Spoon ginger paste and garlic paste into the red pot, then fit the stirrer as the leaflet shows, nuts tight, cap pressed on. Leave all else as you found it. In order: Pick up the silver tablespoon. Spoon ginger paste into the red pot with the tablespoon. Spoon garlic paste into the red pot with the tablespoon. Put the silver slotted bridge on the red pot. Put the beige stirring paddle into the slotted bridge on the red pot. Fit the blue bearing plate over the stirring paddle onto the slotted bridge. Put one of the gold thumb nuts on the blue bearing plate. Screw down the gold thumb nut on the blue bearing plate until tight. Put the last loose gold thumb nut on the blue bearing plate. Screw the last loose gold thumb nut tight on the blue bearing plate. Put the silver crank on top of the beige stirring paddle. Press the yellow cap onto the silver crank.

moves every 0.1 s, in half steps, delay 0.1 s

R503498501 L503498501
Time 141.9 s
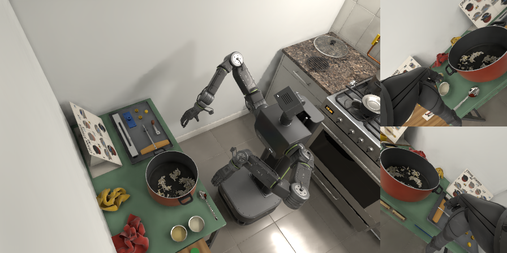C553 R524840509500600500411500453081t513490603i518589604m503589605r489590602l476588586e584776581 L563837418500600500588500547081t513510603i518411604m503410605r489410602l476412586e641795378

R503494501 L503494501
R503484501e498486497 L503484501e498486501
R503470501e498470497 L503470501e500472500
R503454501e498456497 L503454501e500458500
R504440500e499450498 L504442500e500450500
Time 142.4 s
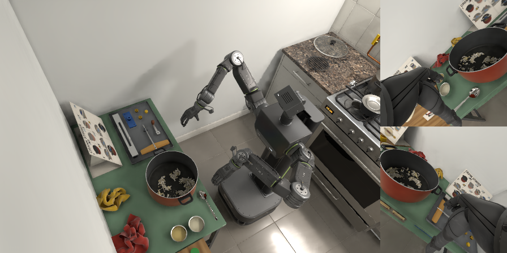C553 R524837509500600500411500454081t513490603i518589604m503589605r489590602l476588586e585774581 L563834418500600500588500547081t513510603i518411604m503410605r489410602l476412586e641793378

R503436498e499446498 L503438498e500446500
R502440499e499446498 L502440499e500446500
R502446499e498448497 L502446499e498448501
R503450501e496450498 L503450501e498452501
R503448501e499448498 L503448501e498450501
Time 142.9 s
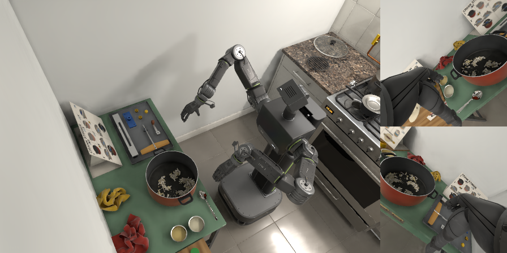C553 R524825509500600500411500453081t513490603i518589604m503589605r489590602l476588586e585763581 L563822418500600500589500547081t513510603i518411604m503410605r489410602l476412586e641782378

R503446501e499448498 L503448501e498450501
R504448500e498448497 L503448501e498450501
R504450500e496450498 L503450501e497452499
R504450500e496448498 L502450499e499450498
R502448499e496448498 L503448498e499448498
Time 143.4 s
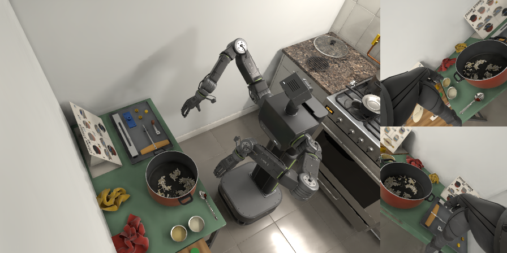C553 R524814509500600500411500453081t513490603i518589604m503589605r489590602l476588586e585752581 L563811418500600500589500547081t513510603i518411604m503410605r489410602l476412586e641771378

R502450499e496448498 L504452500e499450498
R503460501e494452497 L504462500e499456498
L503478501
hold
hold
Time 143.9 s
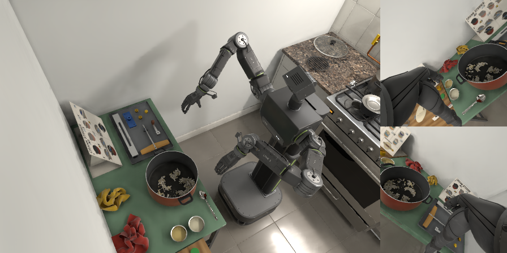C553 R524806509500600500412500453081t513490603i518589604m503589605r489590602l476588586e584742581 L563803418500600500589500547081t513510603i518411604m503410605r489410602l476412586e641762378

hold
hold
hold
B502499500
B508494500
B517486501
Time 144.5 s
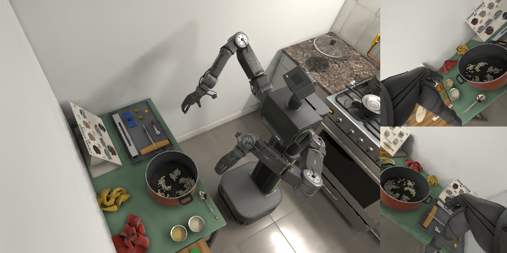C553 R524806509500600500411500453081t513490603i518589604m503589605r489590602l476588586e584742581 L563803418500600500589500547081t513510603i518411604m503410605r489410602l476412586e641761378

B527478501
B535472502
B542466502
B547462502
B550460502
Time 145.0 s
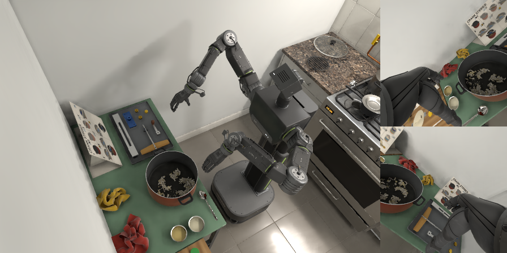C553 R504806512500600500412500453081t513490603i518589604m503589605r489590602l476588586e564742584 L545803421500600500588500547081t513510603i518411604m503410605r489410602l476412586e622761381

B551459502
B551459502
B548462502
B543466502
B537470502
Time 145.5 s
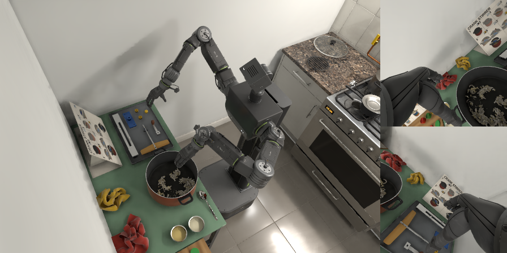C553 R470806517500600500412500452081t513490603i518589604m503589605r489590602l476588586e530742590 L511803427500600500588500548081t513510603i518411604m503410605r489410602l476412586e590761387

B529476502
B520484501
B511492500
hold
hold
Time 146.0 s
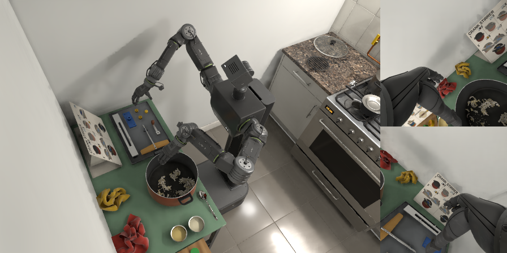C553 R452806520501600500412500452081t513490603i518589604m503589605r489590602l476588586e513742593 L494803430500600500588500548081t513510603i518411604m503410605r489410602l476412586e574761390

hold
hold
hold
hold
hold
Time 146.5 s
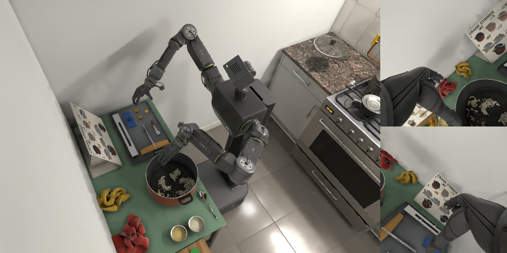C553 R453806520500600500412500452081t513490603i518589604m503589605r489590602l476588586e512742593 L494803429500600500588500548081t513510603i518411604m503410605r489410602l476412586e573761390

R506496499
hold
hold
hold
hold
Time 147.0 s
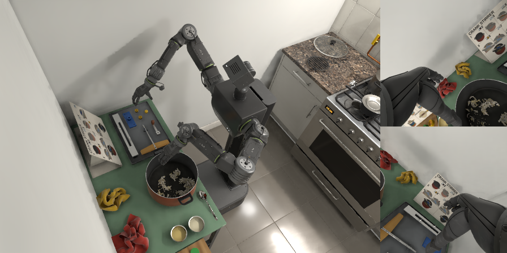C553 R453806520500600500412500452081t513490603i518589604m503589605r489590602l476588586e512742593 L494803429500600500588500548081t513510603i518411604m503410605r489410602l476412586e573761390

L503500501
L504502502503502501500
L504508507505504501500e499520494
L505516509510508501500e497536488
L504522511513510499500e497554483
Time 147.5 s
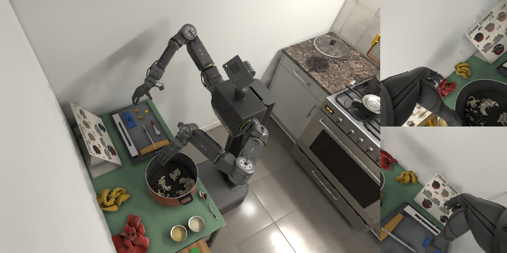C553 R453806520500600500412500452081t513490603i518589604m503589605r489590602l476588586e512742593 L494804430500600501588499547081t513510603i518411604m503410605r489410602l476412586e573762390

L506528510517512502500e501568478
L508534509522512501500e506582478
L511538507524512505500e514594476
L513542499526512506500e522606478
Re496502498 L519544489526510506500e535612480
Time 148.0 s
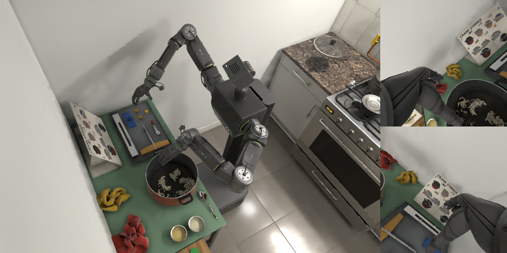C553 R453806520500600500412500452081t513490603i518589604m503589605r489590602l476588586e512742593 L495810433500599514592494539081t513510603i518411604m503410605r489410602l476412586e574776386

L523548475526506508500e547620485
L529550462524502509500e560618488
L537554449519496510500e573614495
L547560436514492508500e585606500
L556562424508488507500e596596507
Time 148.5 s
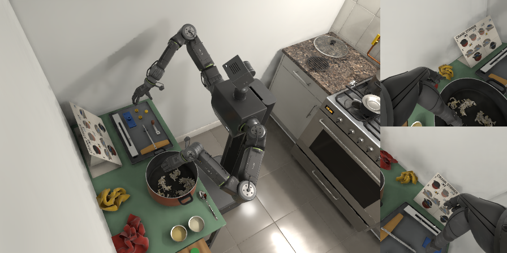C553 R453806520500600500412500452081t513490603i518589604m503589605r489590602l476588586e512742593 L499820428495595532594493534081t513510603i518411604m503410605r489410602l476412586e584801382

L565564417503486505500e604582512
L573564410497486502500e608566516
L582562409490486499500e609550518
L585556412485486497500e606534520
L588550417480488493500e600518521
